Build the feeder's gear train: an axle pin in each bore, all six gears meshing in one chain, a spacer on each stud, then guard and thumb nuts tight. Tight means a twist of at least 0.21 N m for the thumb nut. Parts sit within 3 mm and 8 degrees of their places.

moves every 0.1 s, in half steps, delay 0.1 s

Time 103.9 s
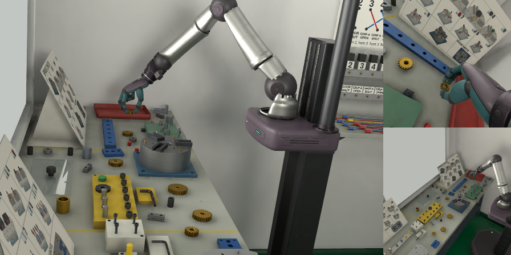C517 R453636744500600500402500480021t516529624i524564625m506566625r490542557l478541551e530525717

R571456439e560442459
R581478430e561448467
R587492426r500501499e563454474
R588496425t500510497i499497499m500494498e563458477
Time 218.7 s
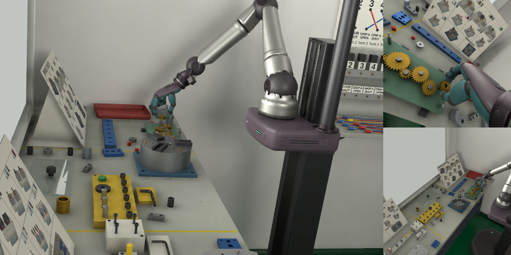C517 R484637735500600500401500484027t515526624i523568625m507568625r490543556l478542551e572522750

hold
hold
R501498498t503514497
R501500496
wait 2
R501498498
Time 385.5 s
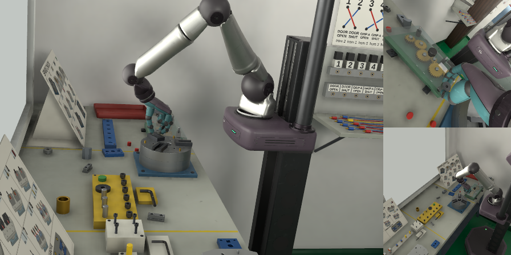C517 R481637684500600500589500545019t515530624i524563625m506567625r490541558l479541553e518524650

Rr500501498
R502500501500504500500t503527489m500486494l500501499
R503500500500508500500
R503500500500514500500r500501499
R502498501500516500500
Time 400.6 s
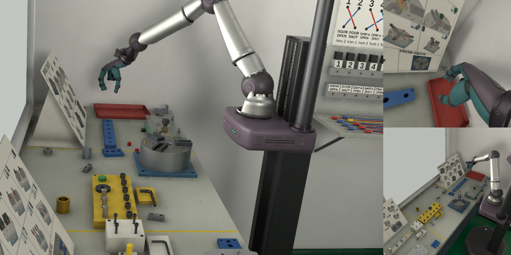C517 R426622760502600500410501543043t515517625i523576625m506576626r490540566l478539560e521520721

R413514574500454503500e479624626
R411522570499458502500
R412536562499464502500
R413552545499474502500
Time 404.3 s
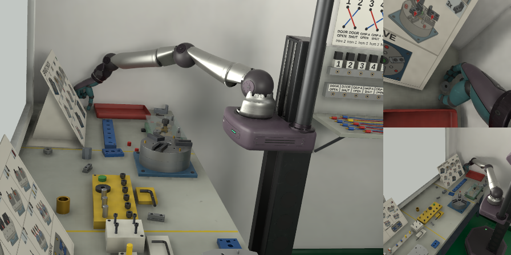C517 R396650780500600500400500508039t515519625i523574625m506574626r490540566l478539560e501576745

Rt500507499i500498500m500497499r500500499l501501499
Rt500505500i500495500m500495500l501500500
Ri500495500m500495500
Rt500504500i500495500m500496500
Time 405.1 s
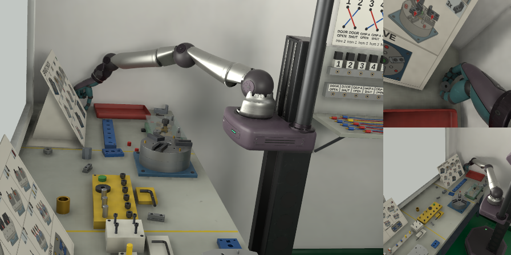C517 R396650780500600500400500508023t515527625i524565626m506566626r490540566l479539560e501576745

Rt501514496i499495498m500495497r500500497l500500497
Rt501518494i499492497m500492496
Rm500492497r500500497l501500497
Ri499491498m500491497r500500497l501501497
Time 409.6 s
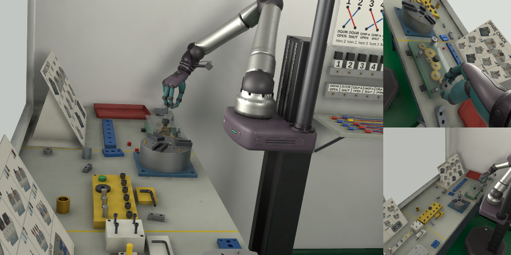C517 R495627741500600500432500427021t516529624i524565625m506566625r490543556l478541551e575519742

Rt500516495i498491497
hold
hold
hold
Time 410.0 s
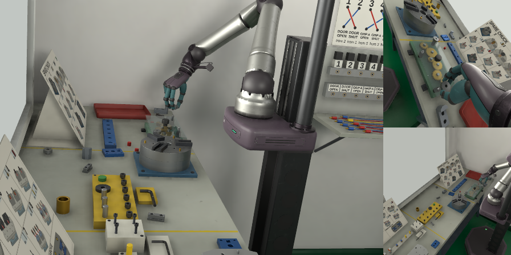C517 R495627741500600500432500427021t515529624i524564625m506566625r490543556l478541551e575519742

hold
R497500500
hold
hold
hold
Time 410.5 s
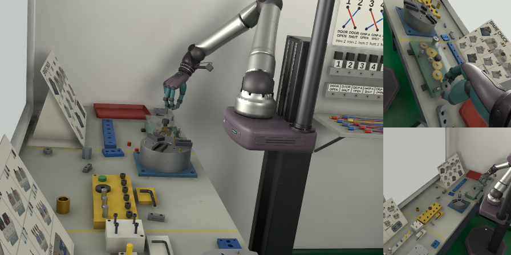C517 R495628742500600500432500427021t515529624i524564625m506566625r490543556l478541551e574519742

hold
R501504498
R500508497e488498498
R500512497e483498499
R498514499e480498499
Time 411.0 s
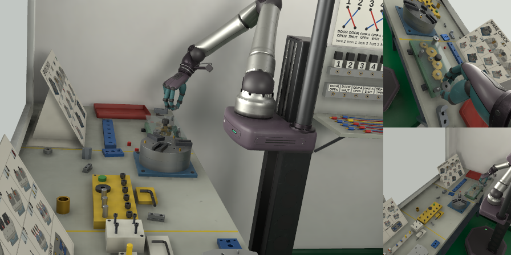C517 R495629741500600500432500427021t515529624i524564625m506566625r490543556l478541551e573519742

R498516499e480500502
R500518500e482502503
R500518500t502516496e482502503
R500518500e482502503
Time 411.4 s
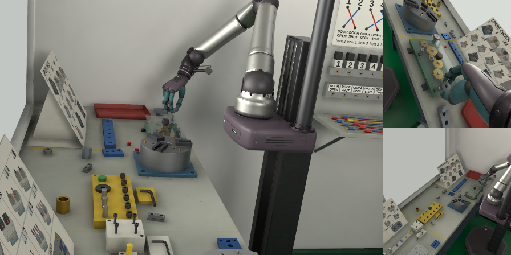C517 R495632742500600500432500427021t515529624i524564625m506566625r490543556l478541551e570519743

R500516500e483500502
R501512498e484500500
R501508498
hold
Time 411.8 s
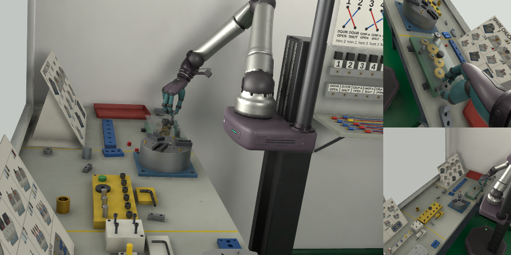C517 R495634742500600500432500427021t516529624i524564625m506565625r490543556l478541551e568519743

hold
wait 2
R500500497e489496494
R500502497e485494493
Re482494490
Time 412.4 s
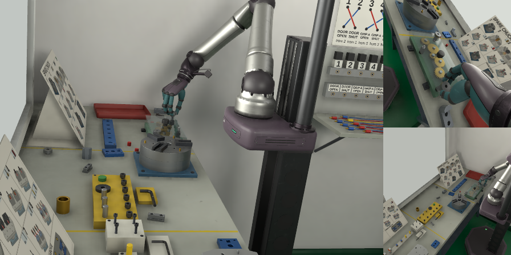C517 R495634741500600500432500427021t516529624i524564625m506565625r490543556l478541551e566518742

R501504498
R501504498e485496493
Re484496494
R500502500
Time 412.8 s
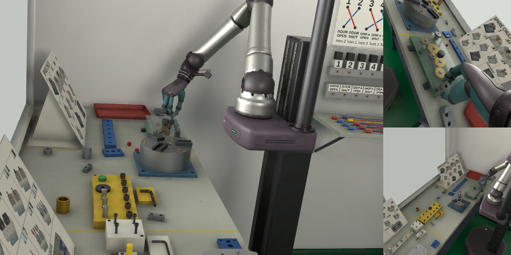C517 R495635741500600500432500427021t516529624i524564625m506565625r490543556l478541551e564518741

R500502500
R500504500
hold
R501502498
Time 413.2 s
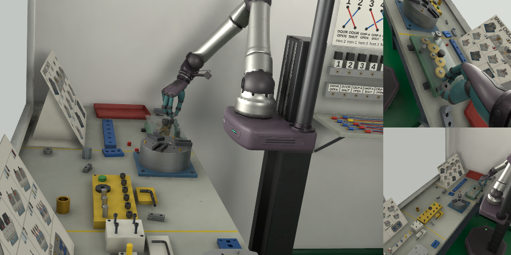C517 R495636741500600500432500427021t516529624i524564625m506565625r490543556l478541551e563518741

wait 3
R501504498
hold
R501504498500508500500e497498495
R501504498500518500500e493490484
R503504500500532500500e493482474
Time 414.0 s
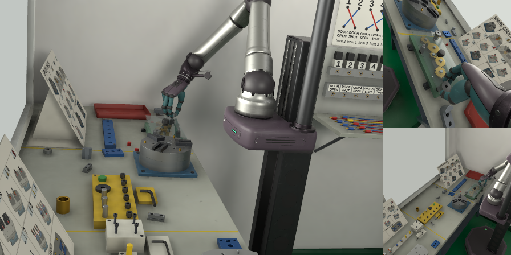C517 R495636741500600500431500428021t515529624i524564625m506565625r490543556l478541551e563518741

R501504498500546500500e499478470
R503504500500562500500e502474463
R501504498500574500500e503472456
R501504498500582500500e498470452
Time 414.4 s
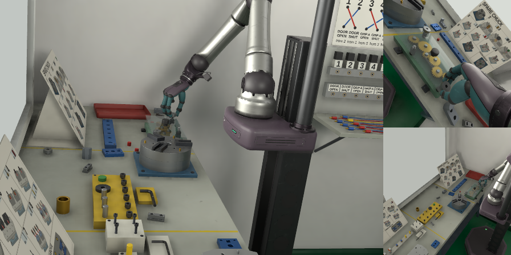C517 R495636741499600500414499448021t515529624i524564625m506565625r490543556l478541551e563514736

R501502498501582498500e495472452
R503502500501570498500e498478462
R503504500501558498500e508488478
R503504500500548500500e521498497
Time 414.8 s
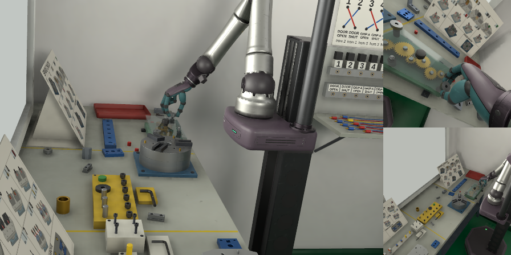C517 R494636741499600500401500488021t515528624i524564625m506565625r490543556l478541551e562509729

R503502500500542500500e525502505
R503504500498540499500e507498495
R504504498498538499500e476488472
R504504498500538497500e448480450
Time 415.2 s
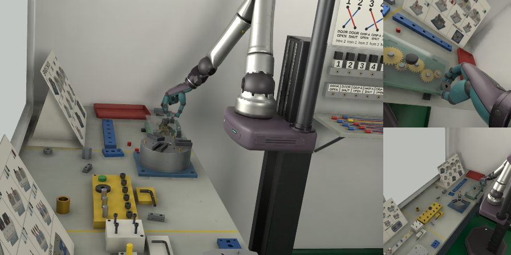C517 R494636741499600500401499514021t515528624i524564625m506565625r490543556l478541551e564508726

R504504498501540498500e437478438
R503502500501540498500e434480435
R503502500500542500500e437484435
R503502500500544500500e440488435
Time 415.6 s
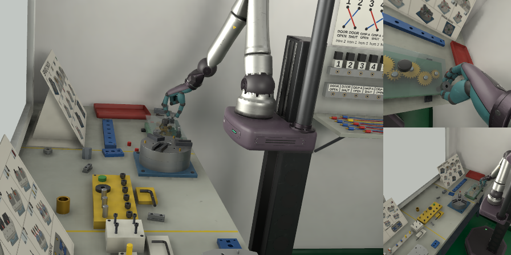C517 R494636741500600500406500535021t514529624i524564625m506565625r490543556l478541551e554505717

R503504500500546500500t504517495i498493498e440492432
R504504498501544498500e438496428
R504504498501538498500e434498422
R504504498501534498500e433502421
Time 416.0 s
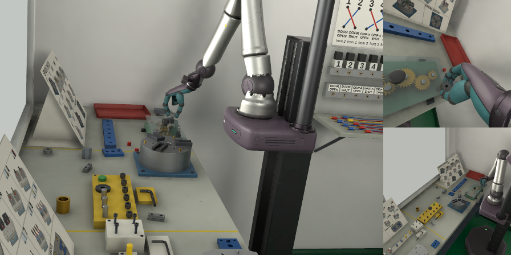C517 R494636741500600500416500554021t515529624i524564625m506565625r490543556l478541551e548504709

R504504498500532500500e434506420
R503504500500530500500e437512417
R503504500500530500500e441516418
R504504498500532497500e439522408
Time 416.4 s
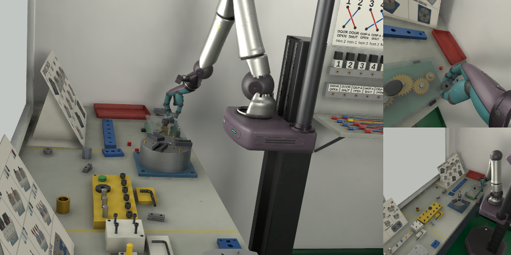C517 R494636741499600500427500568021t516529624i523565625m506566625r490543556l478541551e538504696

R504504498500540497500e435528394
R504504498501548498500e434536386
R504502498501556498500e439544379
R503502497501566498500e446550380
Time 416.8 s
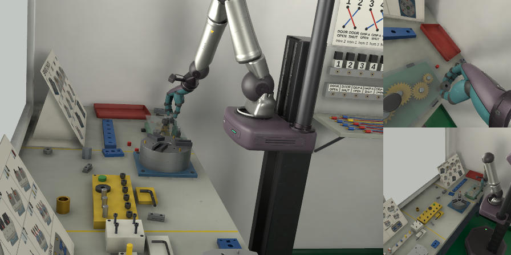C517 R494636741500600500443500582021t516529624i524565625m506566625r490543556l478541551e529508681

R501502498501576498500e456552391
R503502500502582501500t501515496e465546414
R503502500502586501500e473536444
R504502498503586500500e476526475
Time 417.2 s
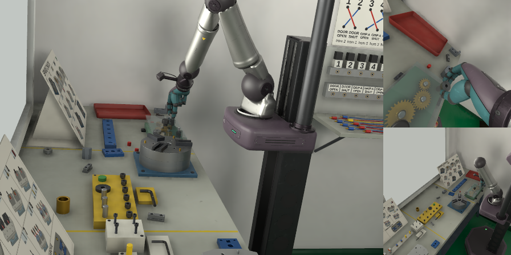C517 R494636741500600500487500599021t516529624i524565625m506566625r490543556l478541551e521516662

R503502497501586498500e477516502
R501502498501586498500e476508526
R503502500500586500500e475502546
R503502500500586500500e475498565
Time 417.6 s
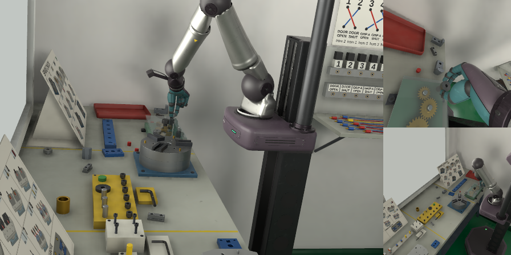C517 R494636741500600501528499596021t516530624i524565625m506566625r490543556l478541551e518518662

R503502500498586499500t500516495e475496581
R501502498498586499500e479496594
R501502498498586499500e483496608
R504502498500586500500e488498618
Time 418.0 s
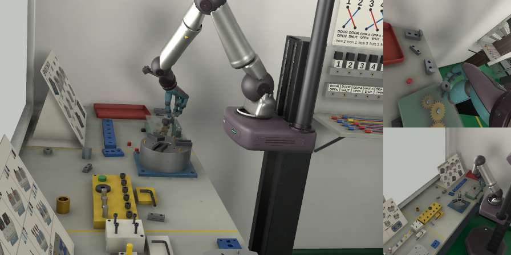C517 R494636741500600501573499568021t516530624i524565625m506566625r490543556l478541551e514517678

R504502498500584500500e496500621
R504502498499576502500e501502615
R503502497499564502500e507504602
R503502497497550500500e508504582
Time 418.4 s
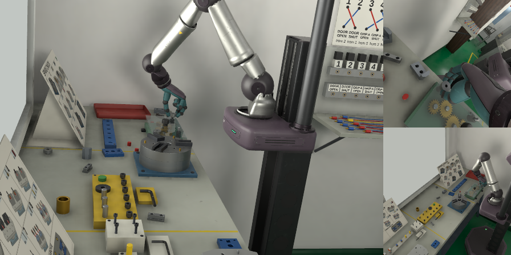C517 R494636741500600501593500536021t516529624i524565625m506566625r490543556l478541551e514517692

R503502497498536499500e507506560
hold
hold
hold
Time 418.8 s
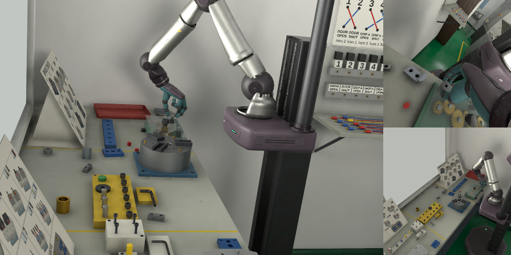C517 R494636741501600500598499517021t516529624i524565625m506566625r490543556l478541551e515517703

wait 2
Rt500510498i499495499m500495499
Rt500502500i500499500m500499500
Rt500498500i500502500m500502500
Rt500496500i500504500m500504500
Rt500492500i500508500m500508500r500499501l500499501
Rt499484500i500516500m500513500r500500503l500499504
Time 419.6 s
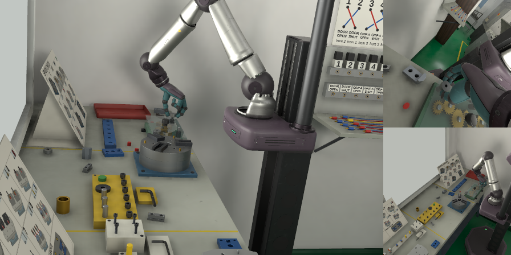C517 R494636741501600500599499517026t516527624i524568625m506568625r490543556l478541551e515517703

Rt499488500i500511500r500499504l500499503
Rm500506500r500498507l501499506
hold
Rr500500503l501499504
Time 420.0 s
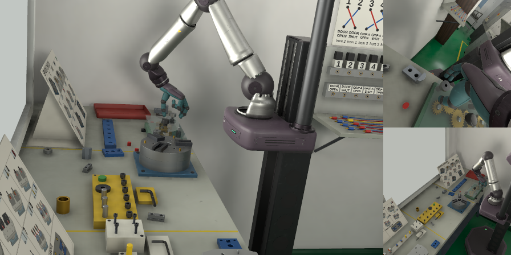C517 R494636741501600500599499517052t515513625i524581625m506580625r490542560l478540555e515518703

Rr500500502l500500502
R502496501r500500502e506498508
Rl500500501e507496511
hold
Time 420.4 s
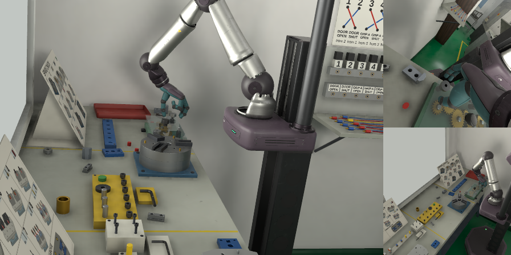C517 R494636741501600500599499517052t515513624i524581625m506580625r490541565l479539559e515517704

hold
R503498500
hold
R503498500
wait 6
R498500499 B498500500
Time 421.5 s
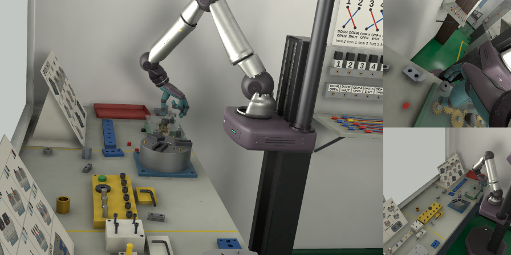C517 R494636741501600500599499517052t515513624i524581625m506580625r490541566l479539560e516517705

R493498499 B495500500
R487498497 B492500500
R481498495 B490500500
R472500493 B488500500
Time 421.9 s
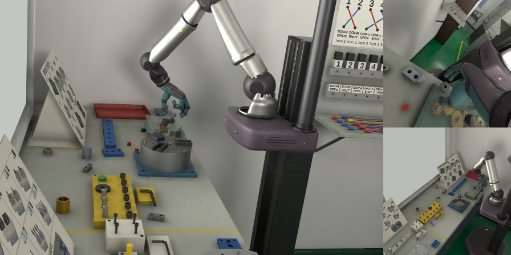C517 R495636741501600500599499517052t515513624i524581625m506580625r490541566l479539560e518518705

R468500492 B486500500
R466500490 B485500500
R465500492 B485500500
R465498492 B486500500
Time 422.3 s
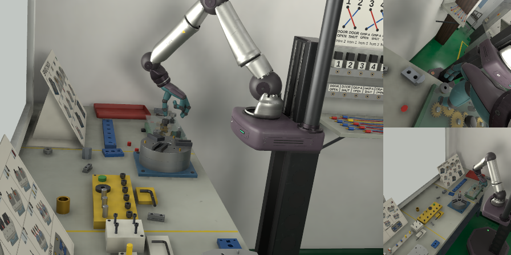C517 R496636741501600500599499517052t515513624i524581625m506580625r490541566l479539560e520519706

R465500492 B487500500
R468500492 B487500500
R472500493e491510508 B489500500
R479498493 B491500500
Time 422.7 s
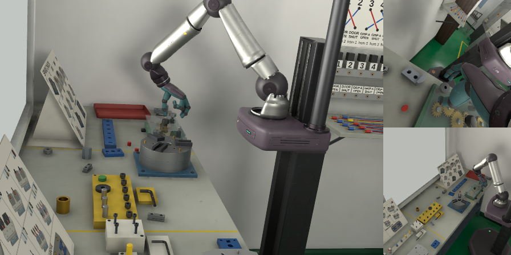C517 R495636741501600500599499517052t515513624i524581625m506580625r490541566l479539560e523521708

R483500496 B494500500
R490498497 B497500500
hold
R498498499
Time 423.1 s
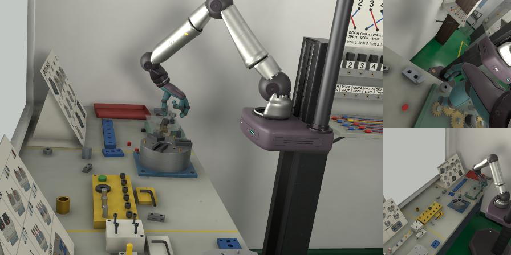C517 R495636741501600500599499517052t515513624i524581625m506580625r490541566l479539560e525523709

hold
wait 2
R500500500t500502500i500499500m500499500
R497500500500498500500t501507500i500496500m500497500r500500499l500500499e501502511
R498500499500490500500t500503500i500499500m500499500r500499500l501500500e506500518
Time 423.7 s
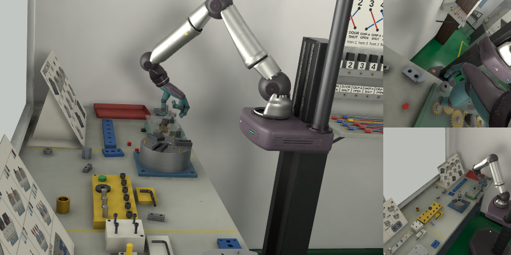C517 R494636741501600500599499517052t515513624i524581625m506580625r490541566l479539560e525523709

R500498500500478500500t501508499i500495500m500496499r500500499l500500499e515494523
R503498500500460500500t500502500i500498500m500499500r500500501l500500501e521490525
R503498500500444500500t500507499i499496500m500496500r500500499l500500499e526484516
R503498500500428500500t499497500i500501500m500500501r500500501l500500501
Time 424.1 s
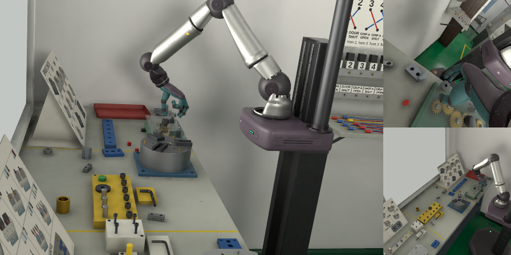C517 R494636741501600500596499527041t516520624i524576625m506577625r490540565l479539559e527522713

R503498500500412500500i500501500
R501498498500398500500
R503498497500386500500
R503500497500380500500
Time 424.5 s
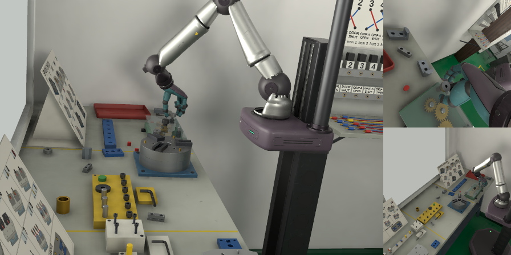C517 R494636741501600500569499572044t515518624i524577625m506576626r490540566l479539560e534516711

R504498498500378500500
R503498500500378500500
R503498500500378500500
R503498500500380500500
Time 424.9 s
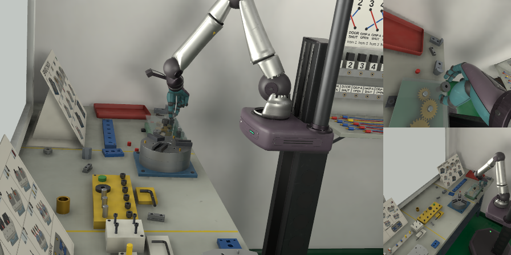C517 R494636741501600501508499600044t515517624i524577625m506576626r490540566l479539560e544510708

R504500498498382499500
R505500497497392500500
R507500498497404500500e552488535
R507500498497414500500e556496564
